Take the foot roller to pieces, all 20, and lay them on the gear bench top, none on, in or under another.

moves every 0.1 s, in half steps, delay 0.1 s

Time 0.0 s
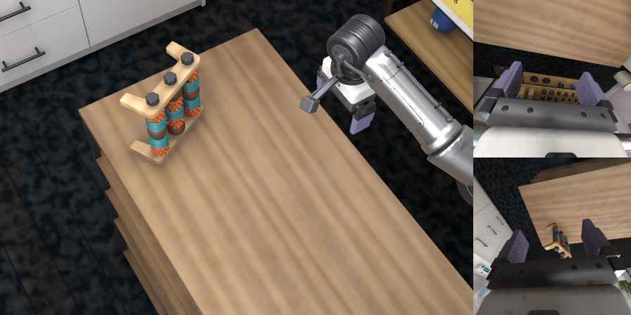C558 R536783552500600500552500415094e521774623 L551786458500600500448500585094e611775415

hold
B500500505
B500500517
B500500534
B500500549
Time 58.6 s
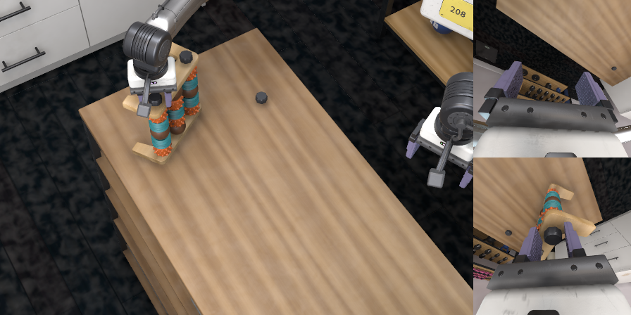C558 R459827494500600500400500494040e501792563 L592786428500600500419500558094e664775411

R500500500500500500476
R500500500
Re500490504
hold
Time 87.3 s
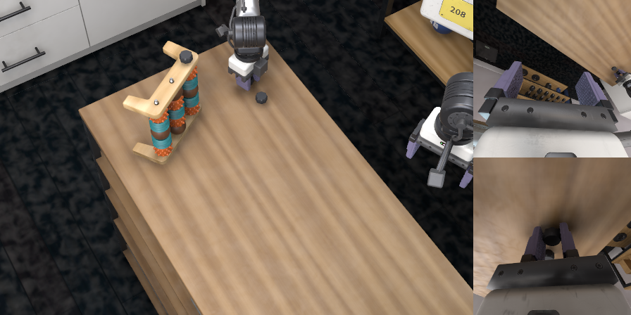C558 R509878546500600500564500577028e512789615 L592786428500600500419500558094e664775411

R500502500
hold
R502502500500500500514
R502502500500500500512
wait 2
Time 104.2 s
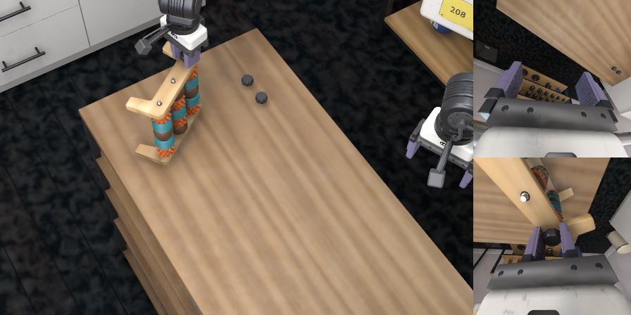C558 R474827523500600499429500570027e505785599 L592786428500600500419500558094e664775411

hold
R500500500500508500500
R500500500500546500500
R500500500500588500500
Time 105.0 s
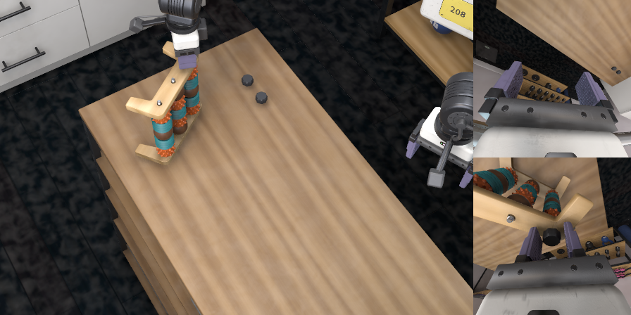C558 R474827523500600500493500600040e505786599 L592786428500600500419500558094e664775411

R500500498500612500500
R500500500500612500500
R500502500500614500500
R500500500500612500500
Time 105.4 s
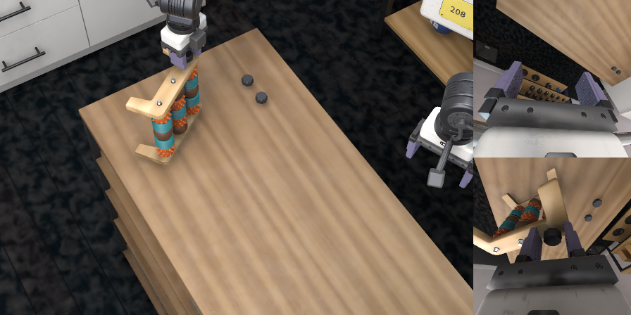C558 R474827523500600500568500573040e505785599 L592786428500600500419500558094e664775411

R500500500500612500500
R500500500500612500500
R500500500500614500500e500494502
R500500500500612500500
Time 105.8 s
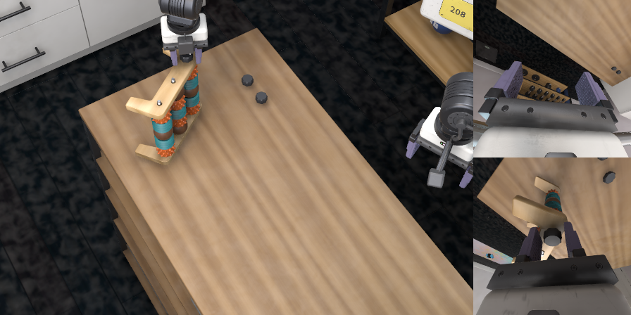C558 R474827523499600500600501501040e505786599 L592786428500600500419500558094e664775411

R500498500500612500500
R500500500500612500500
R500500500498612500500
R500500500498612500500
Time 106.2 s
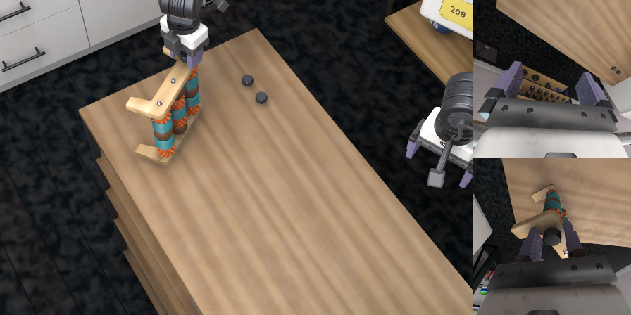C558 R474827523500600500569501427040e505785599 L592786428500600500419500558094e664775411

R500500500500612500500
R500500500500612500500
R500500500500614500500e500494502
R500500500500612500500
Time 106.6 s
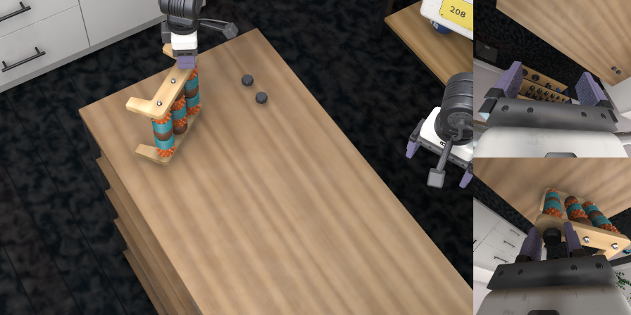C558 R474827523500600500494500400040e505786599 L592786428500600500419500558094e664775411

R500500500500612500500
R500500500500612500500
R500500500500614500500
R500500500500606500500
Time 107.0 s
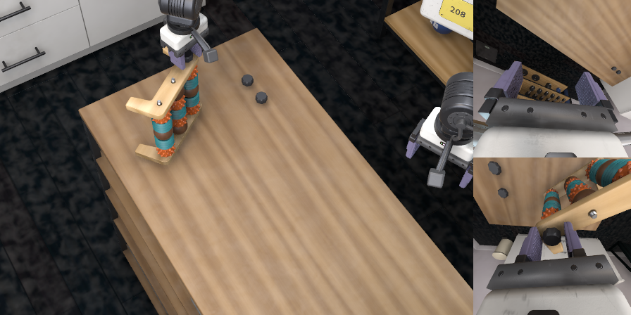C558 R474827523500600500424500435040e505786599 L592786428500600500419500558094e664775411

R500500500500568500500
R500500500
hold
R500500500500500500476
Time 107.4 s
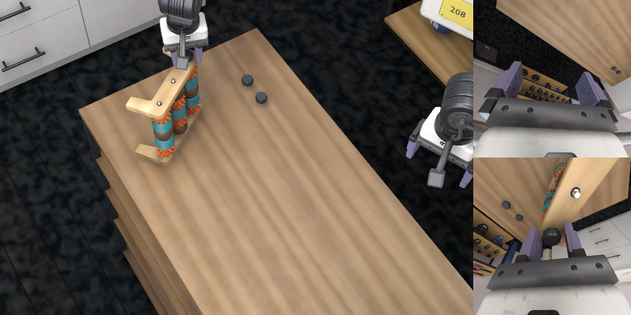C558 R474827523500600500402500481040e505786598 L592786428500600500419500558094e664775411

hold
hold
hold
hold
hold
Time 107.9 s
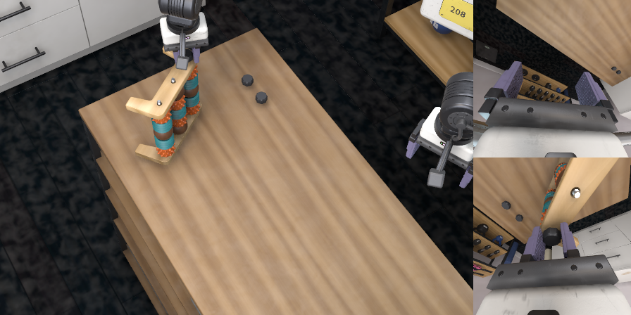C558 R474827523500600500402500481029e505786598 L592786428500600500419500558094e664775411

R500500500500492500500
R500500500500454500500
R500500500500414500500
R500500500500392500500e500494502
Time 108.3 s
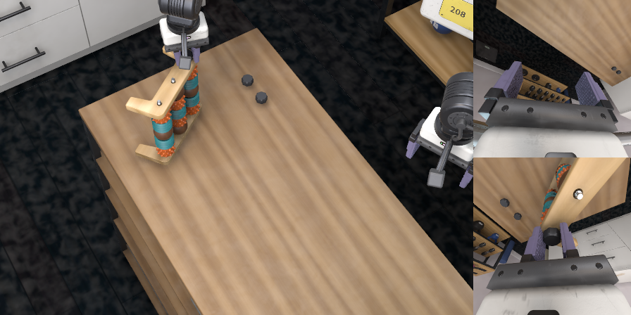C558 R474827523500600500405500469028e505786599 L592786428500600500419500558094e664775411

R500500500500388500500
R500500500500388500500
R500500500500388500500
R500500500500388500500
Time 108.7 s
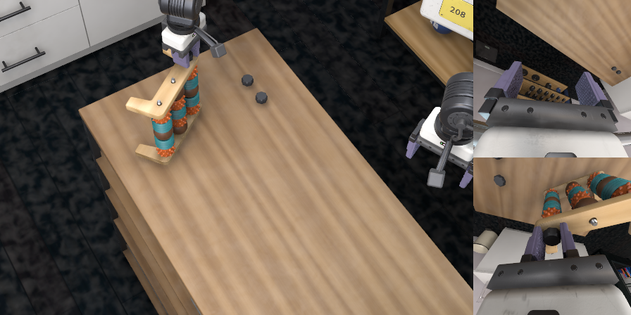C558 R474827523500600500456500410028e505786599 L592786428500600500419500558094e664775411

R500500500500386500500
R500500500500388500500
R500500500500388500500
R500500500500388500500e500492502
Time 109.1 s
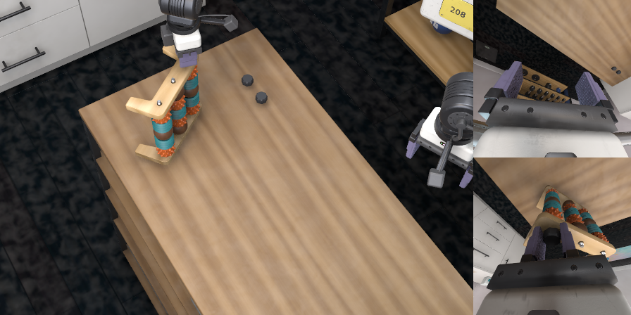C558 R474827523499600500536500407028e505786599 L592786428500600500419500558094e664775411

R500500500500386500500
R500500502500386500500
R500500502502388500500
R500500502502388500500
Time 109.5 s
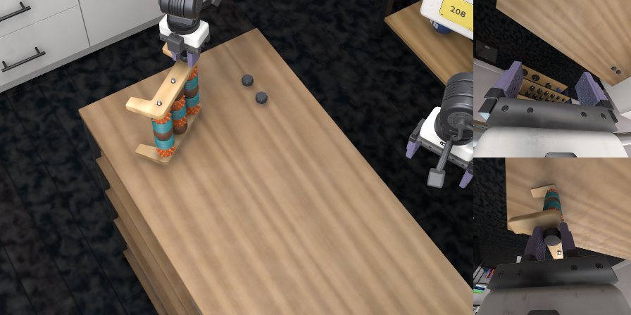C558 R474827523500600500593500462028e505785599 L592786428500600500419500558094e664775411

R500500502500386500500
R500500502500388500500
R500500502502388500500
R500500502502388500500
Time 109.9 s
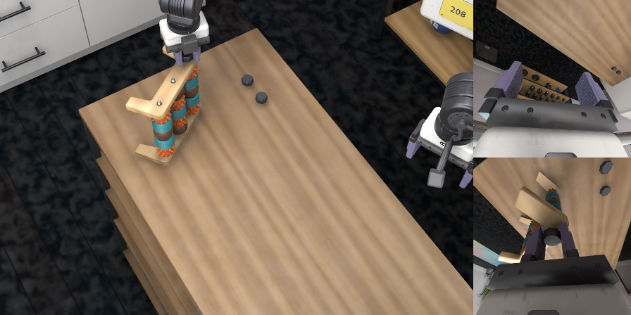C558 R474827523500600500591500541028e505786599 L592786428500600500419500558094e664775411

R498500502500388500500e500494502
R498500502500388500500
R498500502502388500500
R500500500502388500500
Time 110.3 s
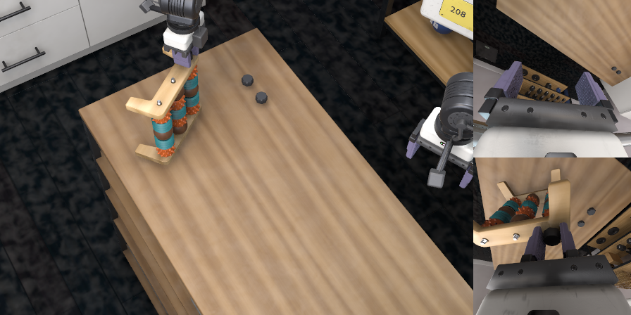C558 R474827523500600500532500595028e505785599 L592786428500600500419500558094e664775411

R500500500500388500500
R500500500500388500500
R500500500500394500500
R500500500500432500500
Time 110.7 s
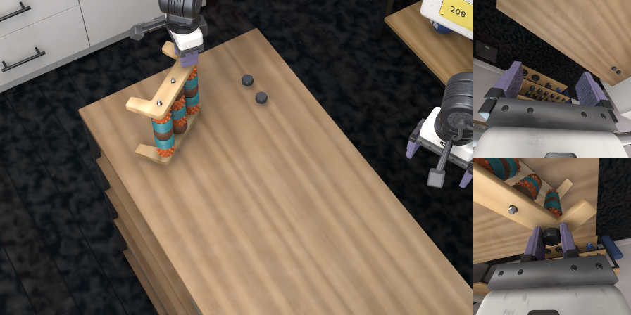C558 R474827523500600500453500588028e505786599 L592786428500600500419500558094e664775411

hold
R500500500500496500500
hold
hold
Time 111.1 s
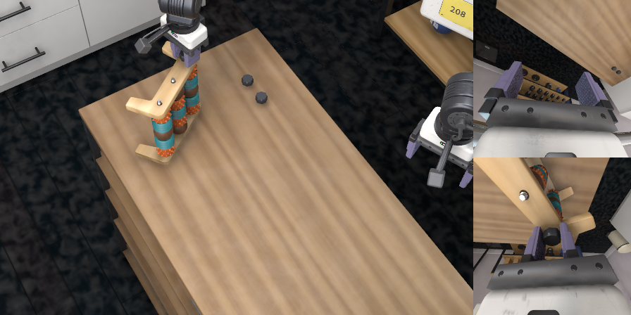C558 R474827523500600500429500570028e505786599 L592786428500600500419500558094e664775411

R500500500500500500515
R500500498500500500512
hold
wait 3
R500500502500508500500
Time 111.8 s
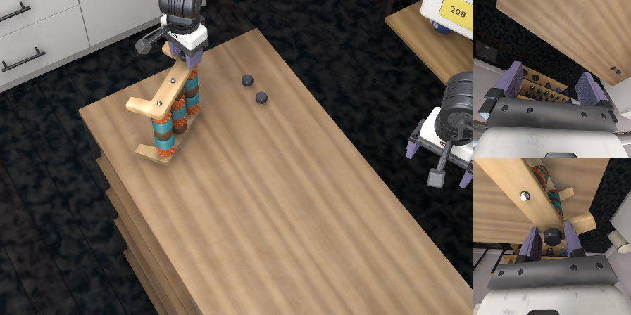C558 R474827523500600500429500570040e505786599 L592786428500600500419500558094e664775411

R500500502500546500500e500492502
R500500500500586500500
R500500500500608500500
R500502500502612500500
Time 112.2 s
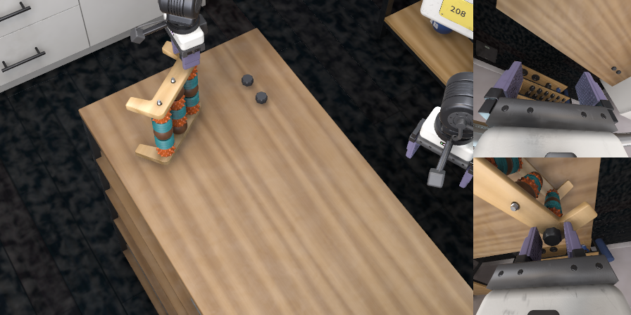C558 R474827523500600500464500593040e505785599 L592786428500600500419500558094e664774411

R500500500502612500500
R500500500500612500500
R500500500500612500500
R500500500500612500500
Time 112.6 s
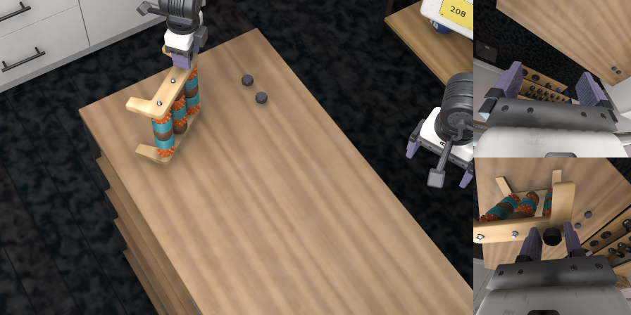C558 R474827523500600500543500590040e505786599 L592786428500600500419500558094e664774411

R500500500500612500500e500496502
R500500500500614500500
R500498500500612500500
R500500500500612500500
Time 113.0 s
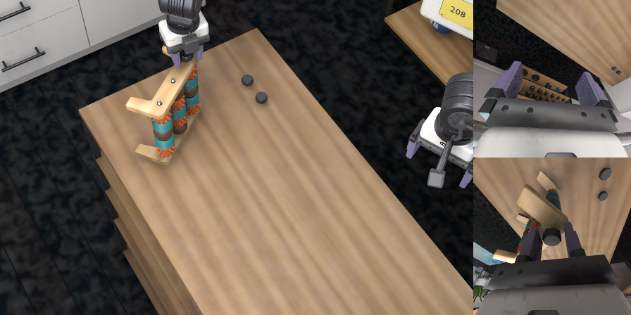C558 R474827523500600500595500530040e505785599 L592786428500600500419500558094e664775411

R500500500500612500500
R500500500500612500500
R500500500500612500500e500494502
R500500500500612500500
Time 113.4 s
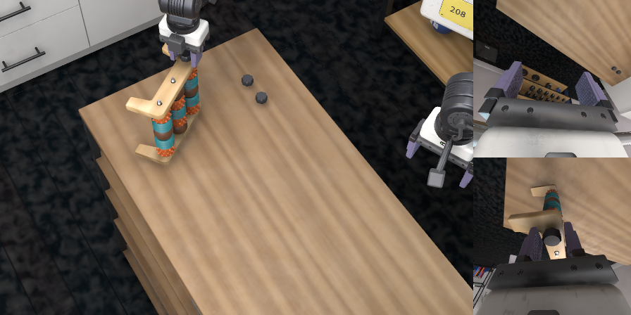C558 R474827523500600500587500451040e505786599 L592786428500600500419500558094e664775411

R500500500500612500500
R500502500500612500500
R500500500500612500500
R500500500500612500500
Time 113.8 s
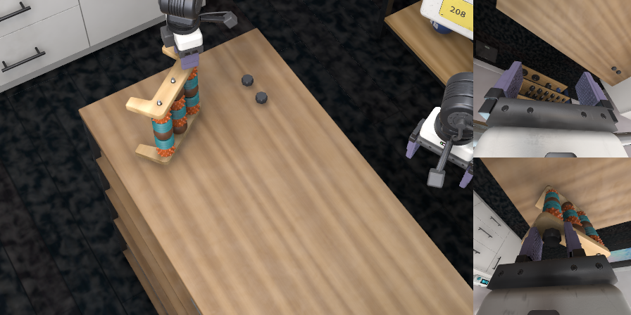C558 R474827523500600500525500403040e505785599 L592786428500600500419500558094e664775411

R500500500500612500500
R500500500500612500500
R500500500500612500500e500494502
R500500500500612500500
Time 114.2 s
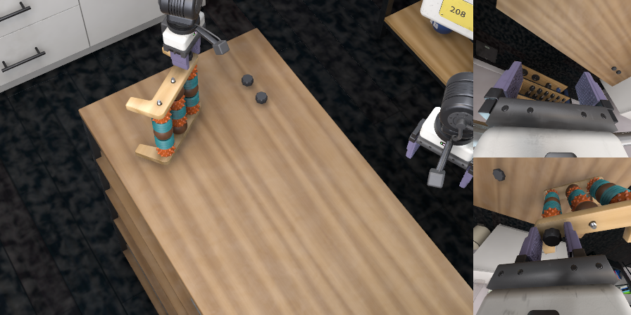C558 R474827523500600500447500415040e505786599 L592786428500600500419500558094e664775411

R500498500500614500500
R500500500500606500500
R500500500500566500500
R500500500500526500500
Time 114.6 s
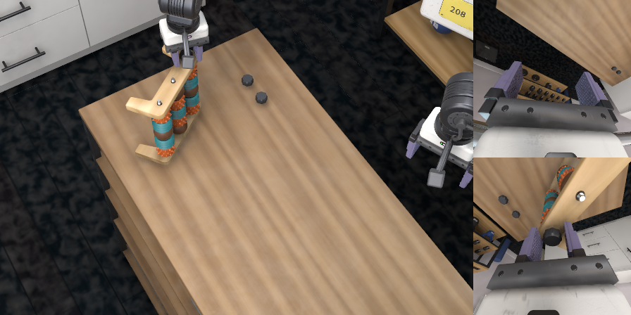C558 R474827523500600500403500476040e505786599 L592786428500600500419500558094e664775411

hold
R500500500500500500477
hold
hold
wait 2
